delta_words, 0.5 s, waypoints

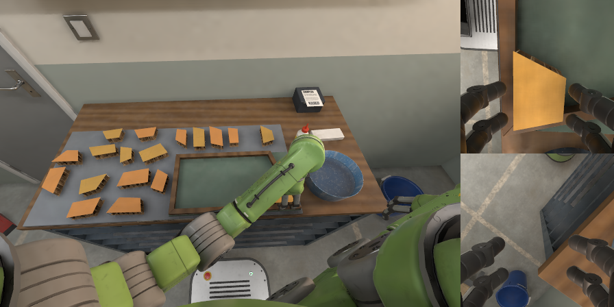R 516 597 150, 0 100 0, -69 0 72, 64, tips 18 -40 147, 18 40 147, -18 40 147, -18 -40 146. L 181 636 259, 0 100 0, -8 0 100, 62, tips 18 39 147, 18 -39 147, -18 -39 147, -18 40 147. Base. Head -3 56. Camera 706, 0 83 56, 100 0 0

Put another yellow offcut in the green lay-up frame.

R right 0 open 1t500500500i500500500m500500500r500500499 L left 116 up 13 away 33 ccw 30 close 3t500498500i500503500m500503500r500497500 B500500500
